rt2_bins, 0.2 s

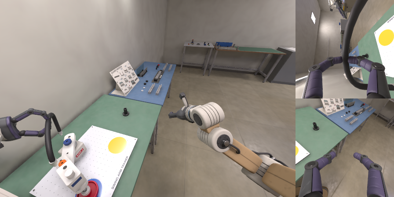R 485 -261 280, 78 -6 -62, 8 -98 20, 46, tips 0 -32 146, 0 31 147. L 491 288 340, 36 -92 -14, -13 10 -99, 9, tips 0 15 129, 0 -11 131. Base. Camera 103 -18 664, 79 -18 -58, -22 -98 0

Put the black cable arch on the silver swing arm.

0 128 128 128 128 128 128 161 128 128 128 128 128 128 128 127 122 128 128 128 255 128 128 128 128 128 128 128 128 128
